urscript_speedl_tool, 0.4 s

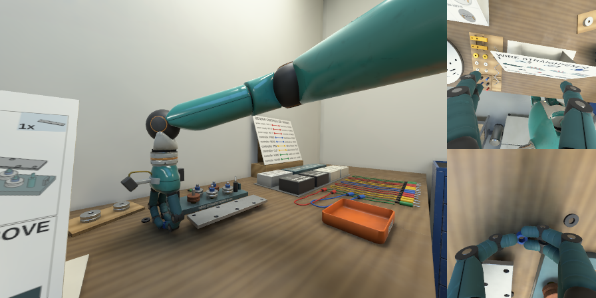R -133 195 340, 1 100 1, -72 0 70, 6, tips 0 -14 129, 12 8 130, -12 10 131. L -464 -176 8, 0 100 0, 75 0 66, 126, tips 0 75 145, 12 -74 147, -12 -74 147. Base. Head -41 2. Camera 200, 0 4 100, 100 0 0

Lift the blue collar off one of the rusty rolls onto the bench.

speedl(in_tool([0.001, -0.001, 0.015, 0.01, 0.00, 0.01]), a=5) # right
rq_move(255) # right
set_thumb([0.000, 0.004, 0.001]) # right
set_index([0.000, 0.000, 0.000]) # right
set_middle([0.000, -0.003, -0.001]) # right
speedl(in_tool([0.000, 0.000, 0.000, 0.00, 0.00, 0.00]), a=5) # left
rq_move(0) # left
set_thumb([0.000, 0.000, 0.000]) # left
set_index([0.000, 0.000, 0.000]) # left
set_middle([0.000, 0.000, 0.000]) # left
set_base([0.000, 0.000, 0.000])
set_head([0.00, 0.00])
